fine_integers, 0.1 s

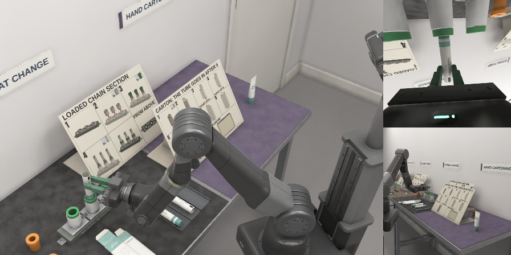R 600 -360 174, 77 -64 0, 64 77 0, 23. Base. Camera 669 663 1307, -28 -69 -67, -93 37 2
60045,-35989,17374,5456,15028,-5369,2294,0,0,0

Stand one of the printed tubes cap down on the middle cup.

60116,-35942,16862,5458,15027,-5369,1966,-3,1,0
